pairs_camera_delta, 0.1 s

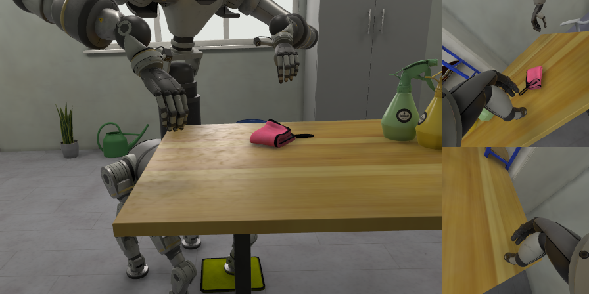R -98 -48 765, 3 95 30, 70 19 -69, 26, tips 13 20 105, 18 59 105, 4 59 105, -11 59 102, -23 60 92. L 181 -203 1114, 3 100 6, 2 -6 100, 32, tips 12 -17 104, 18 -62 105, 3 -61 105, -11 -62 102, -23 -63 92. Camera 1030, -3 -95 -30

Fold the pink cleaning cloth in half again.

done
